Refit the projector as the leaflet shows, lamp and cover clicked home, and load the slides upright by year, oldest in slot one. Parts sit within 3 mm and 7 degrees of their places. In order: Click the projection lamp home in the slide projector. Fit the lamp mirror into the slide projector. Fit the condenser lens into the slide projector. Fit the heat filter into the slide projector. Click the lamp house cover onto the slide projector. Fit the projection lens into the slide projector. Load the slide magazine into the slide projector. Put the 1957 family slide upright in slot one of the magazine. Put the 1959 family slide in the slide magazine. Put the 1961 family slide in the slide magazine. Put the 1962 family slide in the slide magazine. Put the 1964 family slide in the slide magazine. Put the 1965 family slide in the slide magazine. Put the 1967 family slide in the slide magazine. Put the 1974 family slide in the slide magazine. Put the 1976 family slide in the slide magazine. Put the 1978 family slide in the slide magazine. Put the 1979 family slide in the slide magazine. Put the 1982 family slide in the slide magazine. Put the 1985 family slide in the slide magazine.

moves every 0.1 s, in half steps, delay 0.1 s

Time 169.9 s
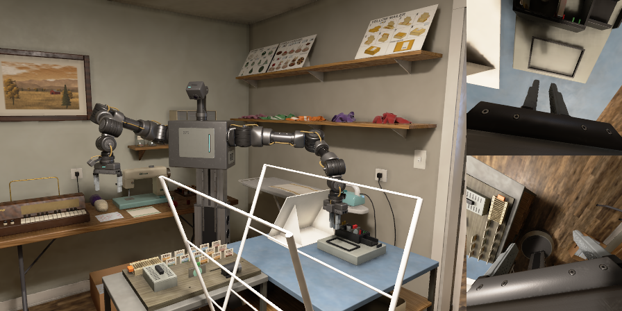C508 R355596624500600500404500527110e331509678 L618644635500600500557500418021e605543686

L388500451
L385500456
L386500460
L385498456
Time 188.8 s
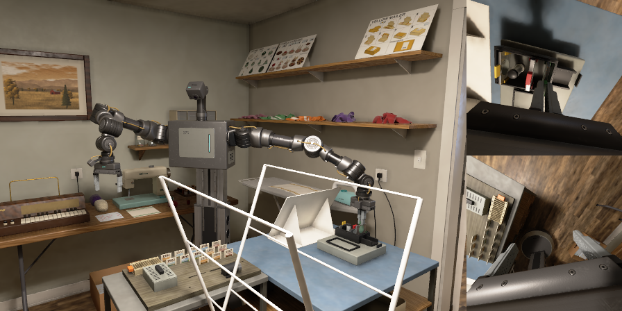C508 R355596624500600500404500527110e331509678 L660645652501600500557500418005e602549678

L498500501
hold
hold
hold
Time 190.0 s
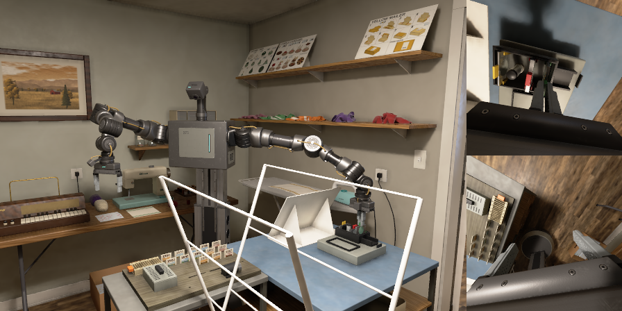C508 R355596624500600500404500527110e331509678 L659647652501600501557500418005e602550678

L498526501
L498522501
L498512501
hold
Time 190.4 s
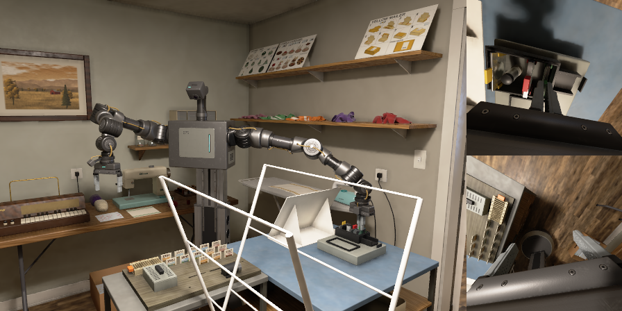C508 R355596624500600500404500527110e331509678 L659652652501600501557500418005e601553677

hold
hold
L500500500
hold
hold
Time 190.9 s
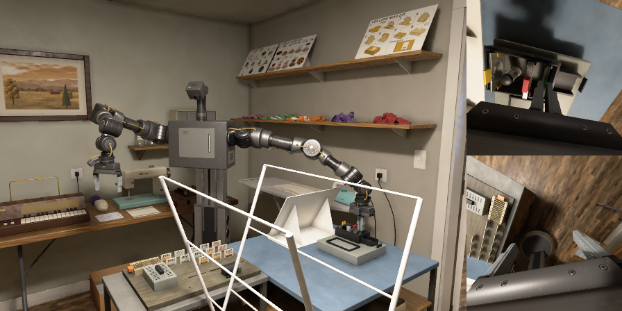C508 R355596624500600500404500527110e331510678 L659652652501600501557500418005e601554676

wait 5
L500500500500500500523
hold
hold
hold
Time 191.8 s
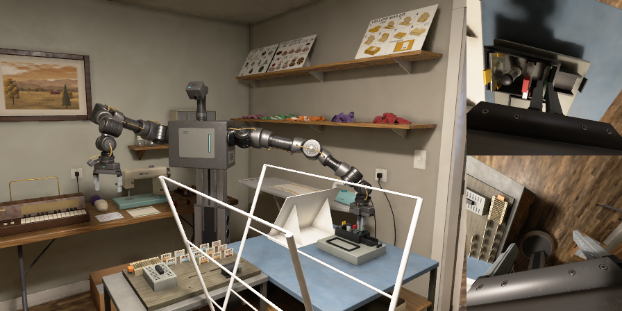C508 R355596624500600500404500527110e331509678 L659652652501600501557500418022e601554676

hold
hold
L498482501
L497466503
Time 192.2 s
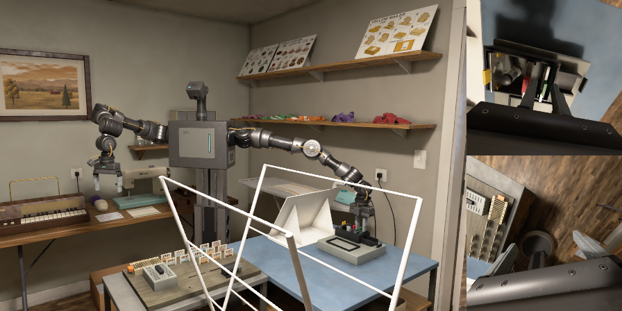C508 R355596624500600500404500527110e331510678 L659652652501600501557500418028e601553677

L490456509500502500500
L478460519500506500500
L466474527500508500500
L463488532501508502500
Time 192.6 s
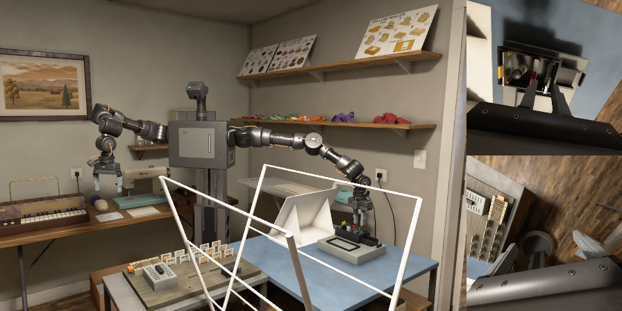C508 R355596624500600500404500527110e331509678 L657645654502600500555499416028e604546681

L468498526501508502500
L476500519
L486500510500504500500
L495500504
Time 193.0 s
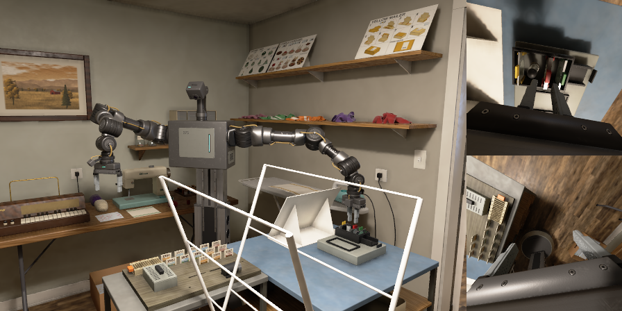C508 R355596624500600500404500527110e331509678 L651644659501600501551500414028e607541691

hold
hold
hold
B500500497
B500500486
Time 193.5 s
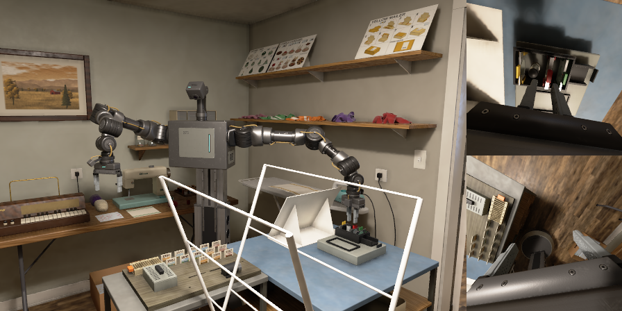C508 R355596624500600500404500527110e331509678 L651644659501600500550500414028e607540692

B500500471
R496502501 L495498497 B500500455
R494502502 B500500443
R492502502 L495496497 B500500433
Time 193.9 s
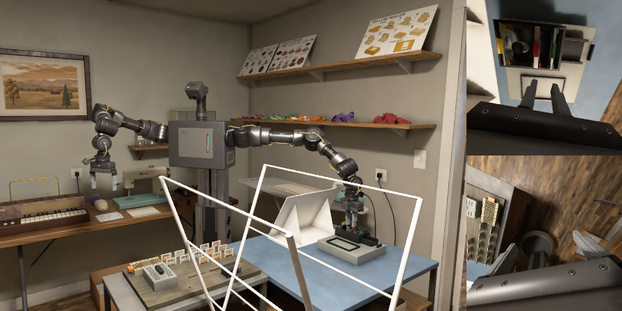C508 R345596634500600500407500536110e327509687 L642644642501600500542500409028e603540681

L498498499 B500500427
L498500499 B500500424
R501498502 B500500424
B500500428
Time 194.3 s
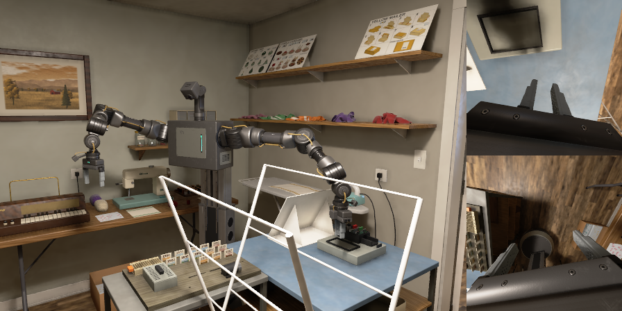C508 R321596664500600500418500557110e316510722 L612644601501600500520500402028e581540646

B500500435
B500500445
R502500499 L502500501 B500500458
L504500501 B500500472
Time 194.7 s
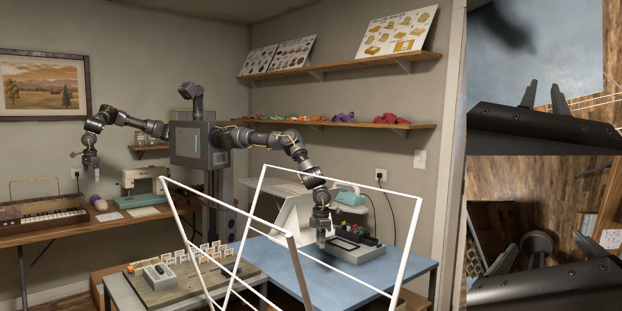C508 R310596685500600500427500569110e314509742 L588644579501600500505500400028e567540630

L507500502 B500500488
R505498496 L507500502
L505502503
R501500498
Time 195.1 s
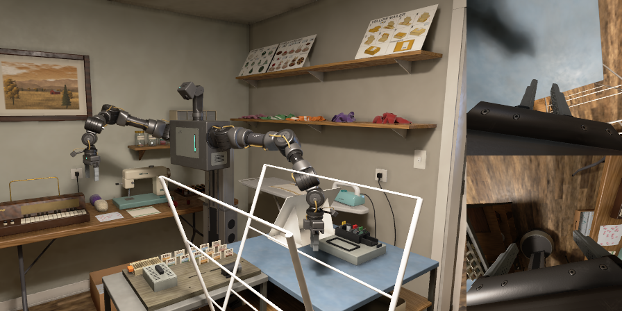C508 R309596690500600500430500571110e314510748 L583644575501600500502500400028e561540625

hold
hold
hold
hold
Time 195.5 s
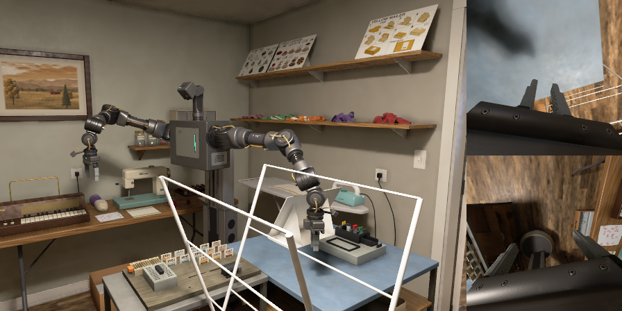C508 R308596690500600500430500571110e314510748 L583644575501600500502500400028e561540625

hold
L487500520500504500500
L472500546500508500500
L453498574500512500500
